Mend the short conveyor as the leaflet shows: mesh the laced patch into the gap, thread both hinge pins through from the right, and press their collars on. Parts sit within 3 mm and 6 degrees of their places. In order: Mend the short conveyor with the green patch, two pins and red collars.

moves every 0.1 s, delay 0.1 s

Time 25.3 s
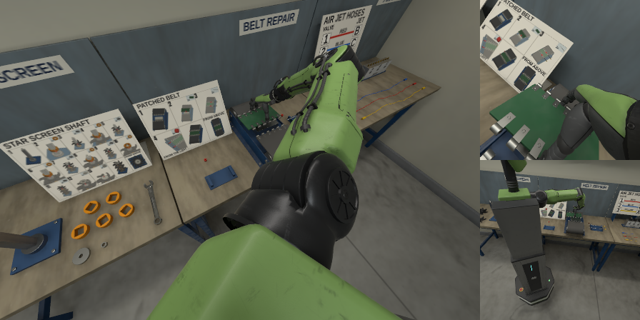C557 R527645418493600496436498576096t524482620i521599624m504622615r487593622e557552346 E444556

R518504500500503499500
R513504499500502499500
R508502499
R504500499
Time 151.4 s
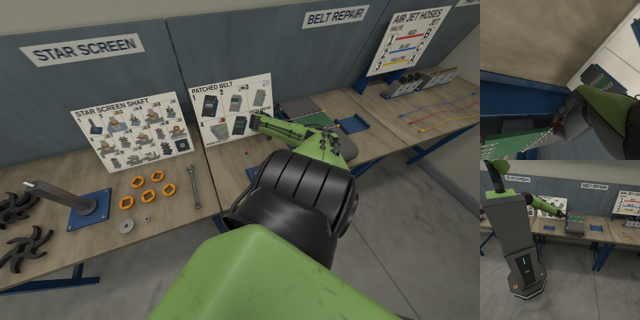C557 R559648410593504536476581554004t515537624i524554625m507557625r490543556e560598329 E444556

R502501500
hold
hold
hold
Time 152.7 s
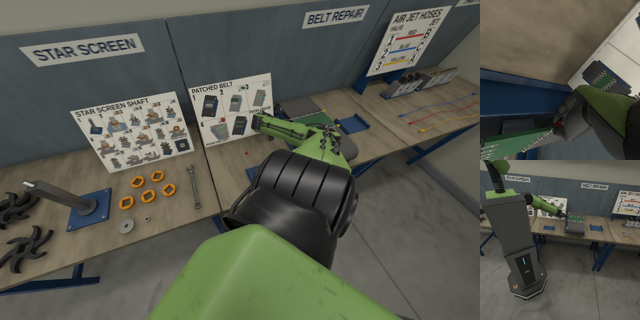C557 R561648411593503536476579556004t515537624i524554625m507557625r490543556e561597329 E444556

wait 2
R501500500
R501500501501500501500
R502500501
R502500501
R502499501501500500500
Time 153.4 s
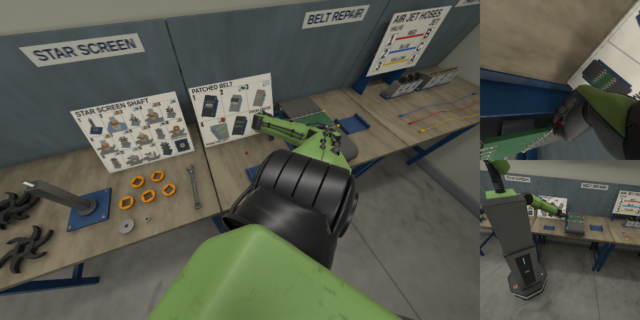C557 R561648411593504536475579557004t515537624i524554625m507557624r490543556e561596329 E444556

R501499501
hold
hold
hold
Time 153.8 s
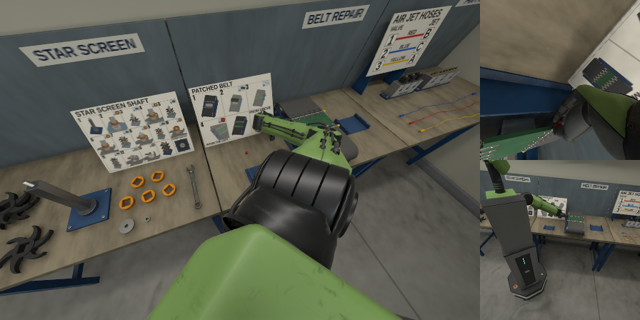C557 R562648411593504536475578557004t515537624i524554625m507557624r490543556e561596329 E444556

hold
R500500500
R501500500501500500500
R502500500
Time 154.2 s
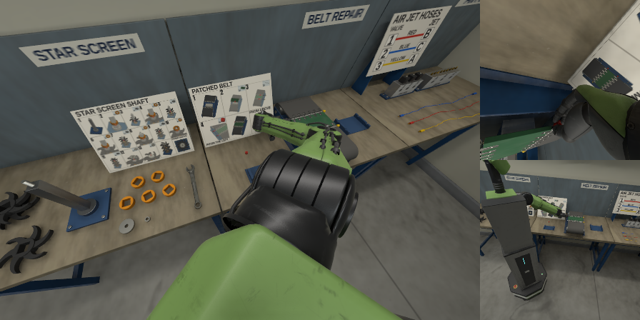C557 R562648411593504536475578557004t515537624i524554625m507557624r490543556e561596329 E444556

R502500500501500500500
hold
hold
hold
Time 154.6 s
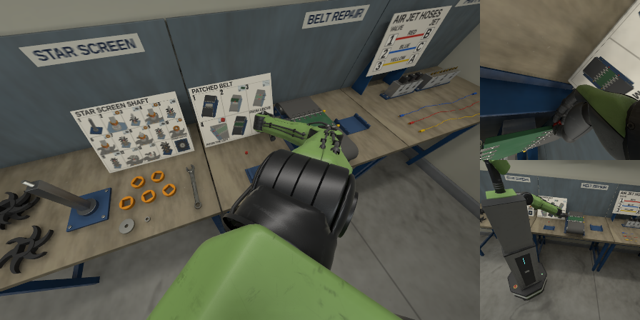C557 R563648411593504536475577558004t515537624i524554625m507557625r490543556e562596329 E444556

R501500500
Rt499514495i500497499m498489494
R502500500501500500500
R502500500
hold
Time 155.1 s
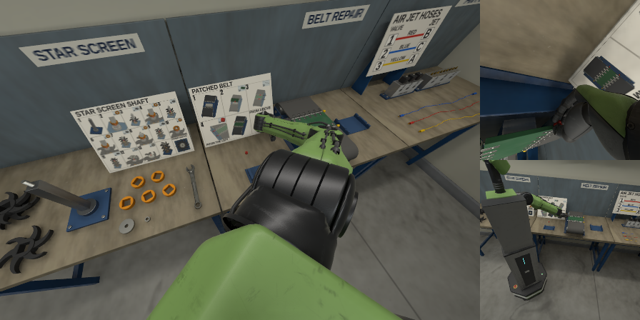C557 R563648411593503536475577559002t515538623i524554625m505557624r490543556e563595329 E444556

hold
hold
hold
hold
R501500500t497512495i499497499m501490495
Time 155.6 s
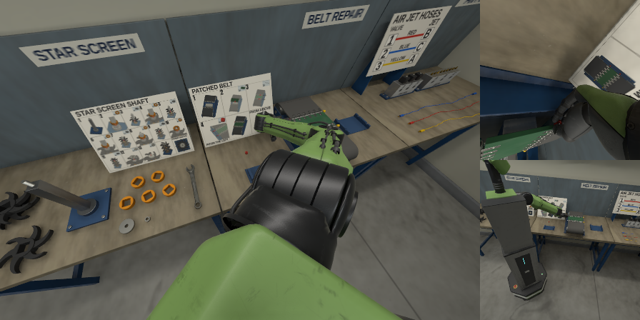C557 R564648411593503536475577559002t516539623i524554625m505557624r490543556e563595329 E444556

R501499500501500500500
hold
hold
hold
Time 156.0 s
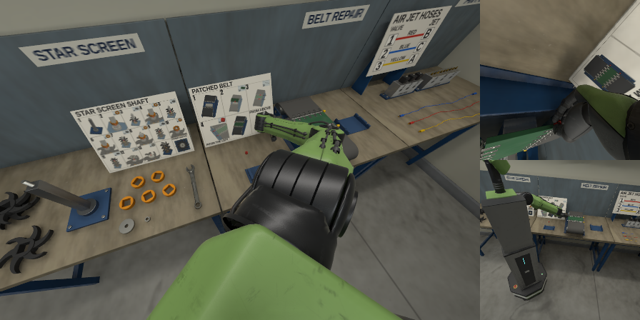C557 R564648411593503536474576559002t516539623i524554625m506557624r490543556e563595329 E444556

R499500500
R498500500499500500500
R498501500
R498501499
R498500499499500500500
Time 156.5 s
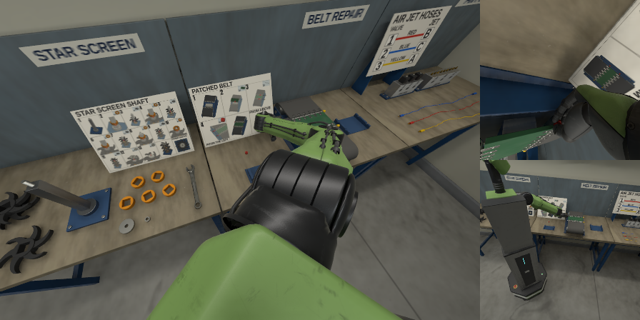C557 R563648411593504536475577559002t516538623i524554625m506557624r490543556e562595329 E444556

R498500499
hold
hold
hold
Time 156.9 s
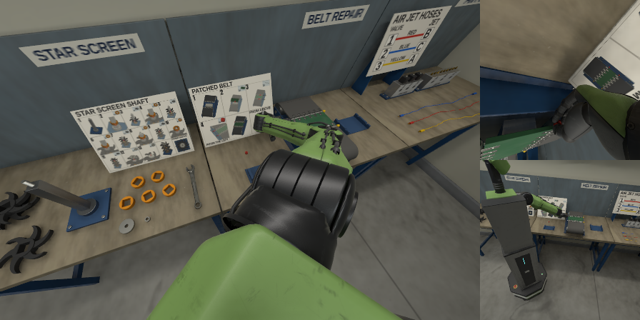C557 R563648411593504536475577558002t515538623i524554625m506557624r490543556e562596329 E444556

R500499500
R500499501
R501499501501500500500
hold
R502500501t496513495
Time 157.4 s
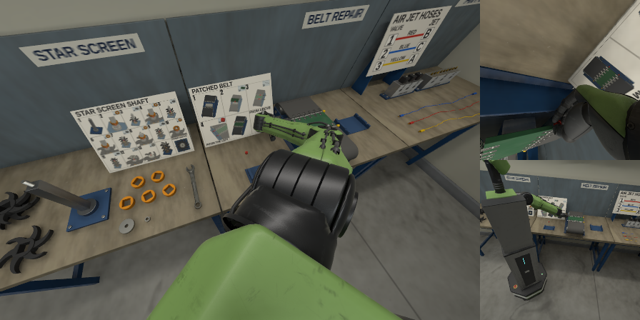C557 R563648411593504536475577558002t515538623i524554625m506557624r490543556e562595329 E444556

hold
hold
hold
hold
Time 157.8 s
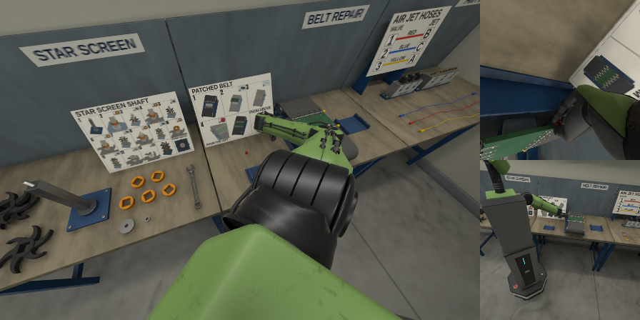C557 R563648411593503536475577559002t514538623i524554625m506557624r490543556e562595329 E444556

Rt498514495i498496499m500489494
R501500501t498513495i499497499
R502500501501500500500
hold
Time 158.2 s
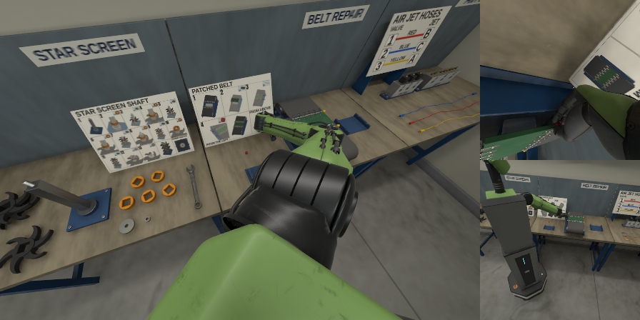C557 R564648412593503536475577559003t514537623i524554625m507557624r490543556e562595329 E444556

R501500500
hold
R501500500t499514495
hold
R502500500t500515495i498497499
hold
Rt501518493i498495498m498487493
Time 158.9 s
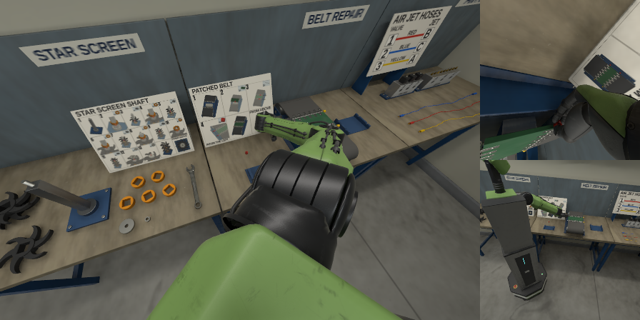C557 R564648412593503536474576559003t514537623i524553625m507557624r490543556e563595329 E444556

Rt501521491i498492497m498485492
R502500500501500501500
R502500501
R502500501i499494498
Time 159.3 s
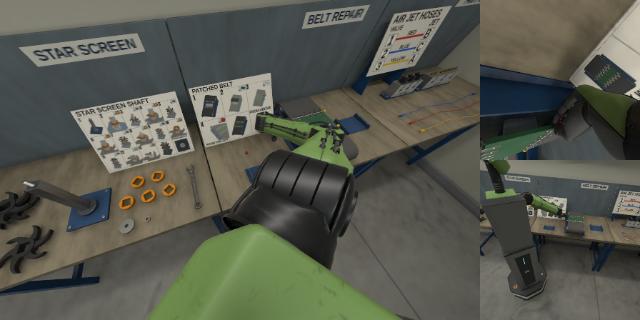C557 R564648411593504536474576560001t514539623i523552624m504557624r490543556e563595329 E444556

hold
R503500501
hold
hold
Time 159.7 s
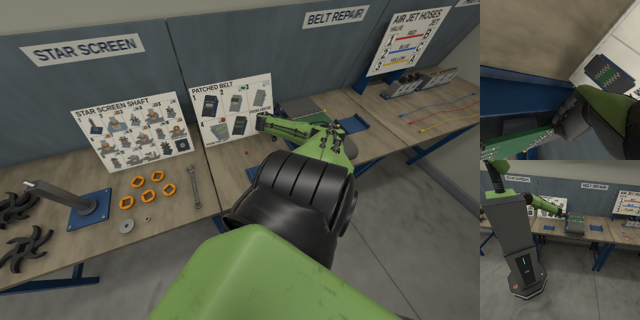C557 R565648412593504536474576560000t514539623i524551624m504557624r490543556e564594329 E444556

R501501500
R500501500
R498501500499500500500
R497500500498500499500
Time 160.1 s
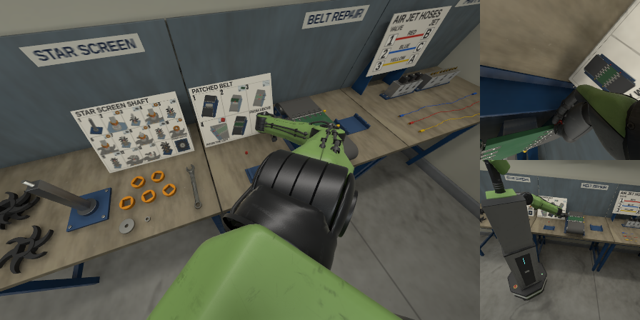C557 R564648411593504536474576560000t514539623i524551624m504557624r490543556e563594329 E444556

R496500500
R495500499499500500500
R495500499
R496501499499500500500
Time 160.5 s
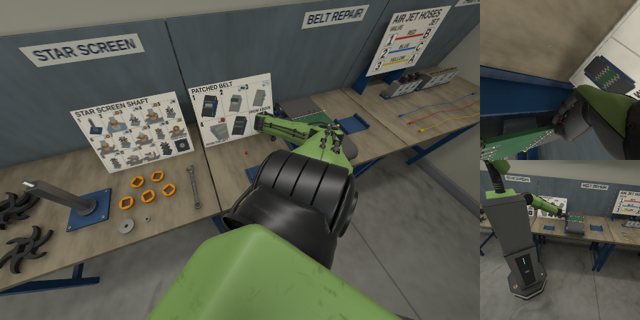C557 R563648411593504536475577558000t514539623i524551624m504557624r490543556e562595329 E444556

R497501499
hold
hold
R499500500
R500500500501500501500
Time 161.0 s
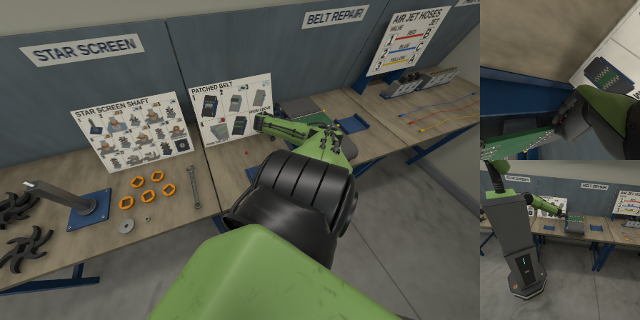C557 R563648411593504536475578558000t514539623i524551624m504557624r490543556e562596329 E444556

R501500501
R502500501
R502500501
R503501501500500500500t499519492m501485492
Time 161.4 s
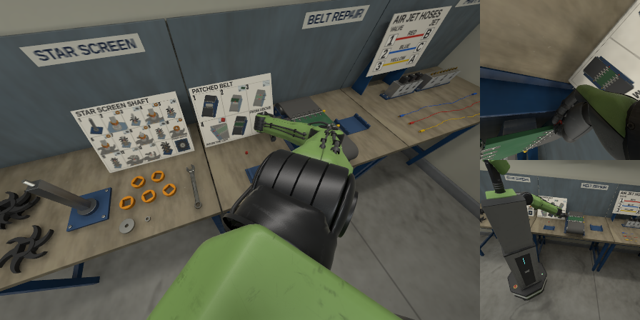C557 R563648411593504536474577559000t515539623i524551624m504557624r490543556e563595329 E444556

hold
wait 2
Rt499515494i498496498m501488494
Rt499505498i499499499m501496498
Rt500499500i500501500m500501500
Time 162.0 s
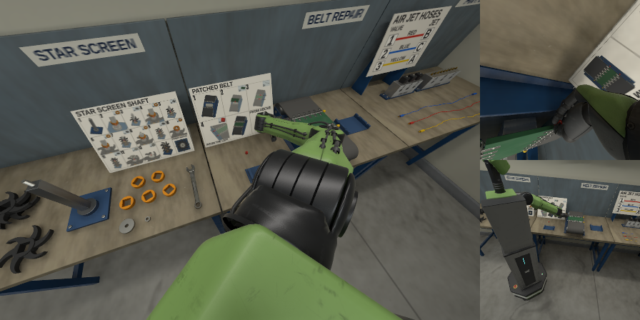C557 R564648411593504536474577559000t514539623i523551624m504557624r490543556e563595329 E444556

Rt500498500i500502500m500502500
R500500500t500497500i501503500m499503500
R499499500t500497500i501505500m499504500
Rt500490501i502516501m501511501r500498504
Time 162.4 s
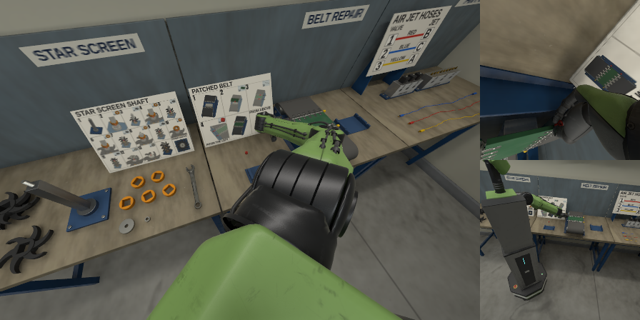C557 R564648411593503536474577559006t514535623i524554624m503560624r490543556e563595329 E444556

Ri501517501m502511501r500497506
R500500500i499510501m502506501r500498508
Rt501497500i498502500m502500500
Rm501498500r500500504
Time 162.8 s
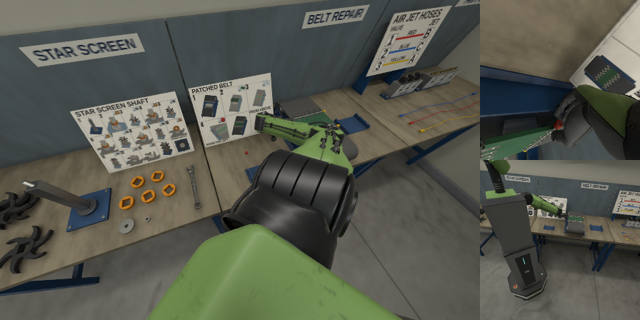C557 R564648411593504536474577559028t514526624i524568625m505570625r490540563e563595329 E444556

R499500500
R497500499499500500500
R494499498498500499500
R492499497498500499500
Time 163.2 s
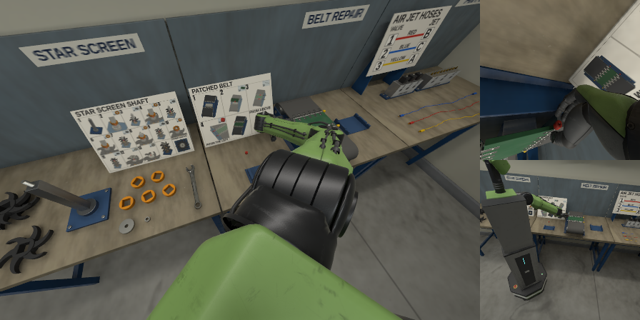C557 R563648411593504536474577558028t515526624i523568625m506568625r490540566e562595328 E444556

R491499497497500499500
R489499497496500498500
R488499496495500498500
R488499496494500498500
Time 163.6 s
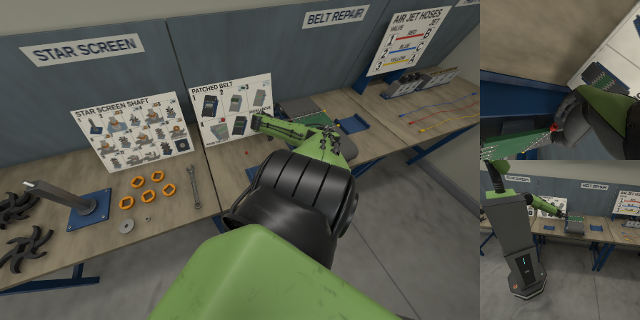C557 R559648410593504536476580555028t515525624i523569625m506568625r490540566e560597328 E444556

R493499497
hold
hold
hold
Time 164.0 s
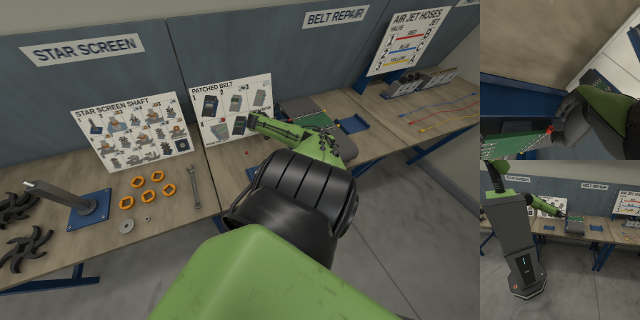C557 R556648409593504536477583550028t515525624i523569625m506568625r490540566e558599329 E444556

hold
hold
R498500498501502502500t500497500i500503500m500503500
R495501496504505505500
R492501495506508508500
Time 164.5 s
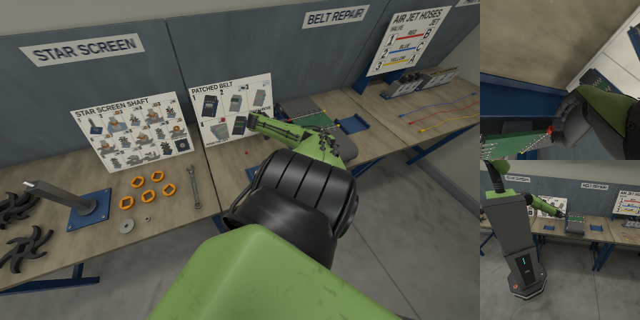C557 R556648409594504534477583551029t515525624i523569625m506569625r490540566e558599329 E444556

R489500494508510509500
R488500494509511510500
R489501495509511510500
R490502494509511510500
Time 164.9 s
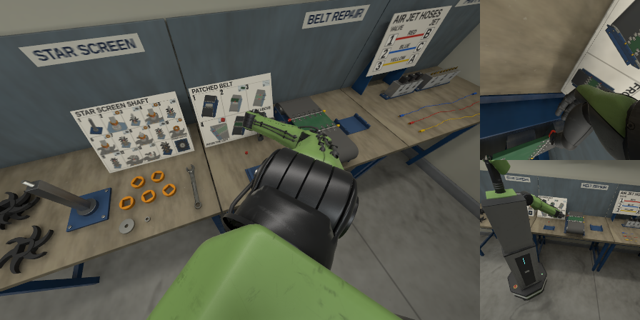C557 R551649405597515520475572565034t515523624i523572625m506571625r490540566e555601329 E444556

R490502494509511510500
R489501493509511510500
R489501494509511510500
R489501494509512510500
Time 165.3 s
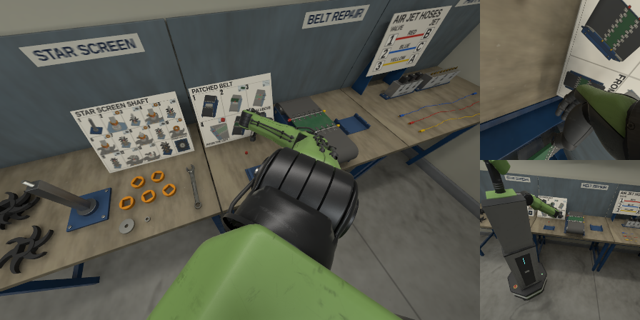C557 R547650402596528507477558578034t515523624i523572625m506571625r490540566e553603329 E444556

R490501494509512509500
R490501494509511509500
R490501493510511509500
R489502493510512509500
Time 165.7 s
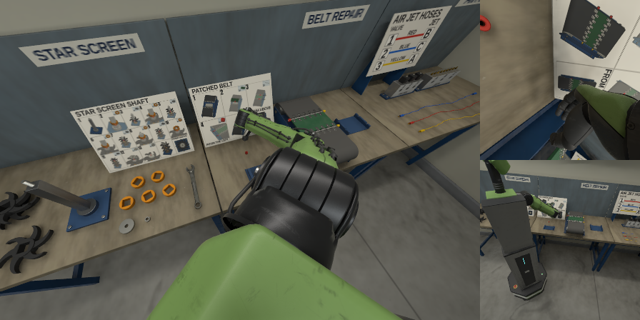C557 R543651400592539497484545588034t515523624i523572625m506571625r490540566e552603329 E444556

R489502493509512509500
R489502493509511509500
R490502492510511509500
R491503492510512509500
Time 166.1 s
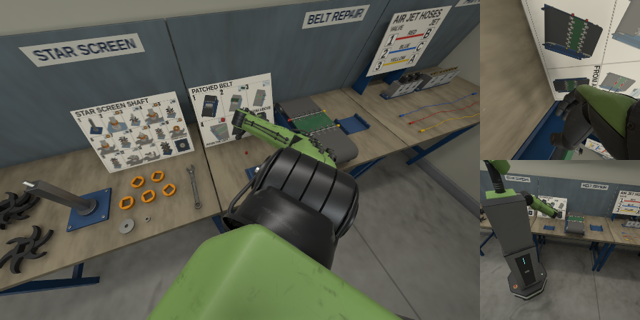C557 R537653396583554487496529596034t515523624i523572625m506571625r490540566e550605328 E444556

R490503491509512509500
R489502492509512508500
R489502492509512508500
R489502493509511509500
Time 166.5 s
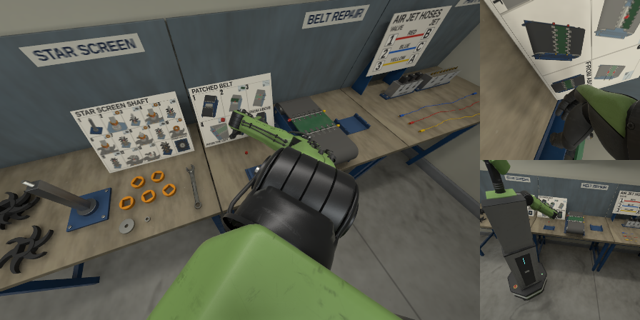C557 R533654392574565483509516598034t515523624i523572625m506571625r490540566e549606328 E444556

R489502493510511509500
R489502493510512509500
R489502492509512508500
R489502492509512508500
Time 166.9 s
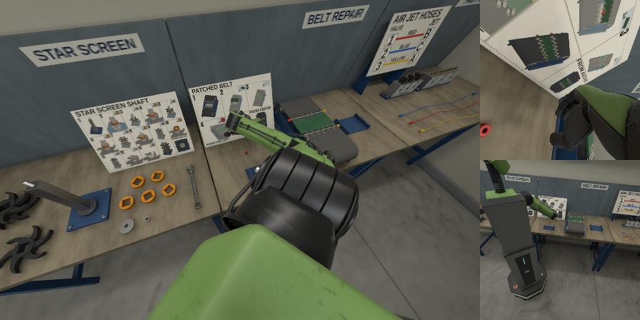C557 R528656389561577481525504597034t515523624i523572625m506571625r490540566e548608327 E444556

R489502492509512508500
R489502492509512508500
R489502492510512509500
R489503491510512509500
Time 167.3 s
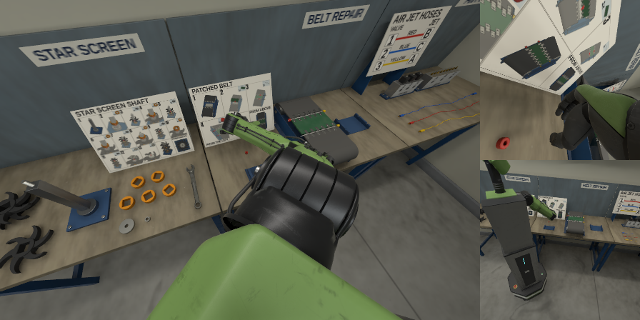C557 R522657385546587483544494590034t515523624i523572625m506571625r490540566e547611325 E444556

R490503491509512508500
R490503492509512508500
R490503492509512509500
R489503492509511509500
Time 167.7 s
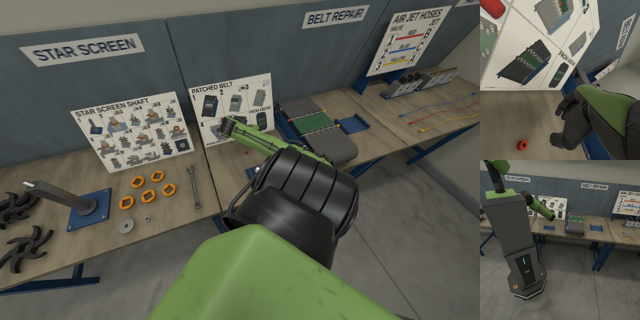C557 R517659382531595490561489579034t515523624i523572625m506571625r490540566e546613323 E444556

R489503492509511509500
R489503492509512509500
R490502492508512509500
R492501493507510507500
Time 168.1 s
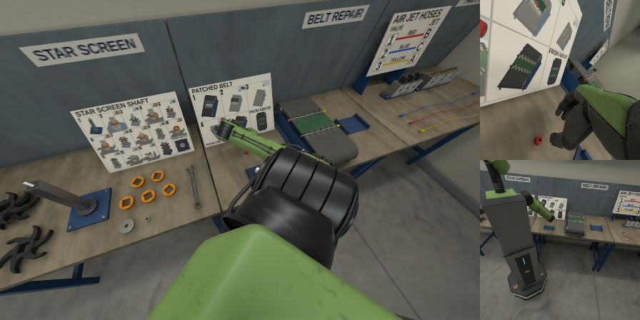C557 R511660379517599499575488565034t515523624i523572625m506571625r490540566e545615320 E444556

R494501494505507505500
R496501496503505504500
R497501498502503503500
hold
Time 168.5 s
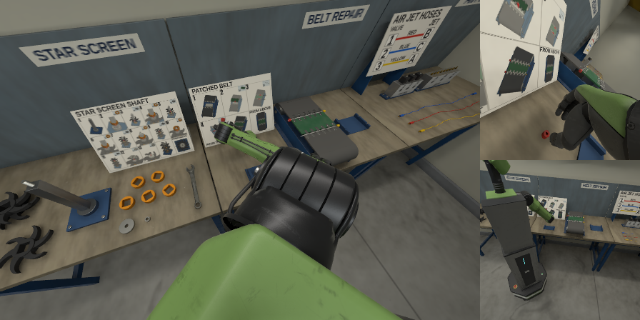C557 R509661377510599504582489557034t515523624i523572625m506571625r490540566e545616319 E444556

hold
R500500500500500500500
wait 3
R500504500500500501500
R499508500
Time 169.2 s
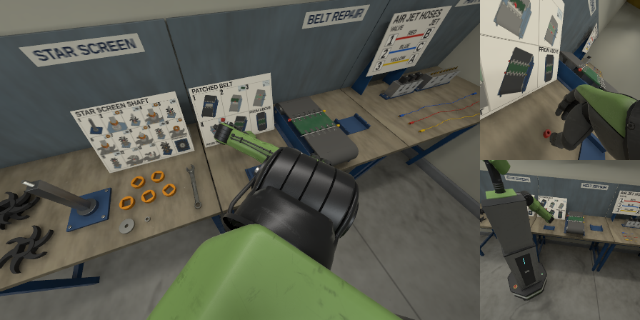C557 R508661377508599505582490556034t515523624i523572625m506571625r490540566e545616319 E444556

R499512500499500501500
R499514500499499502500
R499514500499499502500
R500513500
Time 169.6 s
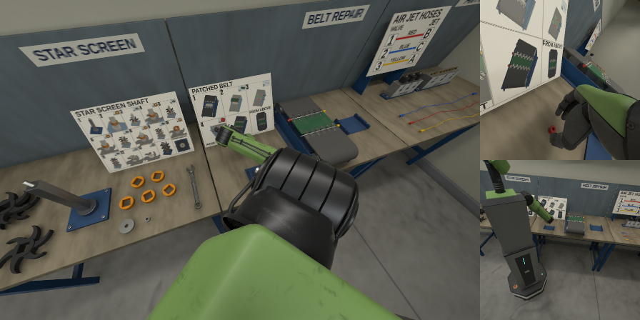C557 R508667377506600504582493556034t515523624i523572625m506571625r490540566e544617317 E444556

R500510501499499501500
R500508501
R500506500500500501500
R500504499
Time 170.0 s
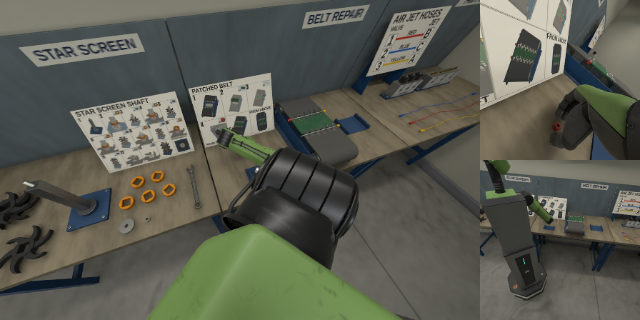C557 R508671377505600503582495557034t515523624i523572625m506571625r490540566e544619316 E444556

hold
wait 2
Rt500505500i500496500m500496500
hold
Rm500496500
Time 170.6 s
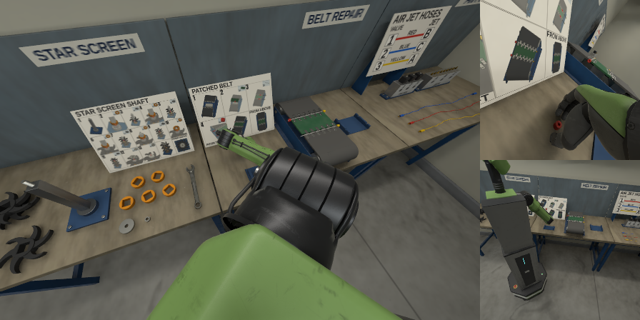C557 R508672377504600503582495557029t515525624i523569625m506569625r490540566e544619316 E444556

Rt500503500i500496500m500496500
Rt500503500m500496500
Ri500496500m500495500
Rt500503500i500496500m500495500
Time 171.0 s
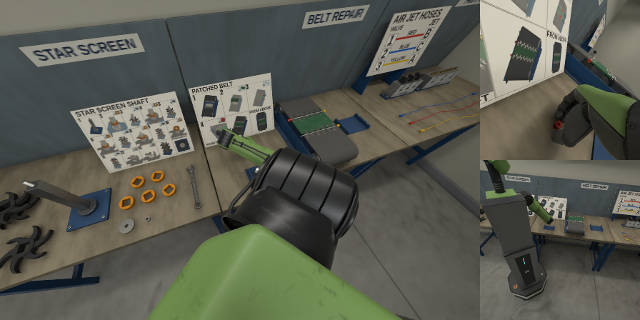C557 R508672377504600503582495557021t515529624i523565625m506565625r490540566e544619316 E444556

Rt500503500i500496500m500495500
Rt500503500i500496500m500495500
Rt500503500i500496500m500495500
Rt500503500i500496500m500495500
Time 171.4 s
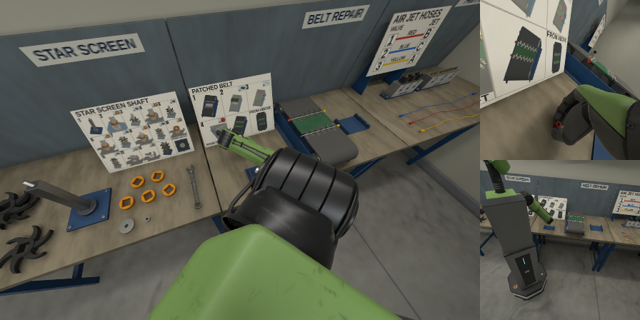C557 R508672377504600503582495557011t515532624i523560625m506558625r490540566e544619316 E444556

Rt500499500i500496500m501500500
Ri500496500
Ri500495500
Rt500502500i500500499m499498500
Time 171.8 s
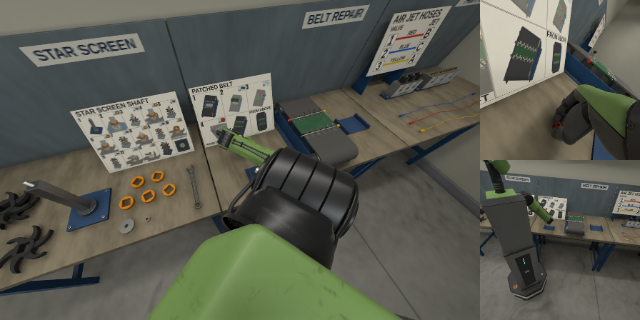C557 R508672377504600503582495557010t515532624i524556625m507557626r490540566e544619316 E444556

Rt500508499i500499499m499496499r500500499
Rt500508498r500500497
Rt501509497i499497499m500496498
Rt501512496i498494498m500493497r500500497
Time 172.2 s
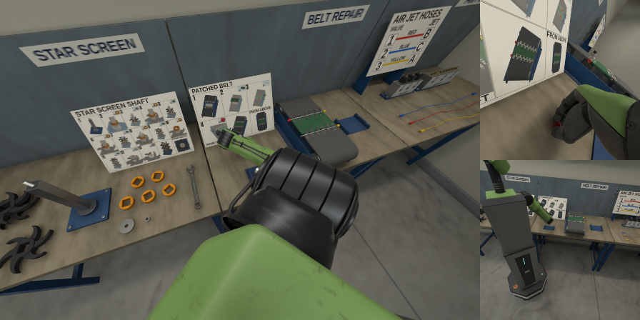C557 R508672377504600503582495557007t516534624i524556625m506556626r490540564e544619316 E444556

Rt501516495i498491497m500491496r500500497
Rm499491495
Rt501517494i498491496m499491495r500501497
Rt501518493
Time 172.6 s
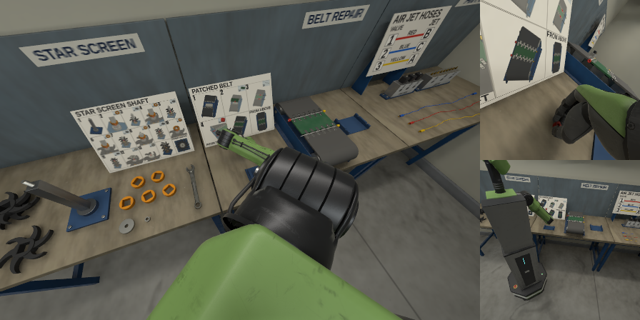C557 R508672377504600503582495557005t516535624i524555625m506555625r490540561e544619316 E444556

Rr500501497
R500498500t501519493i498491496m499491495r500501498
R500492500i498490496m499490495r500501498e500492500
R500484500t501519493r500501499e500483500
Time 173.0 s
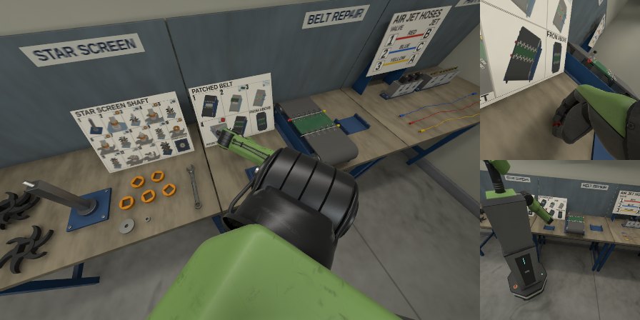C557 R508672377504600503582495557005t516535624i523555625m506555625r490541557e544619316 E444556

R500477500r500501499e500478500
R500473499e501477501
R500473500e501477501
R501476500e501477501
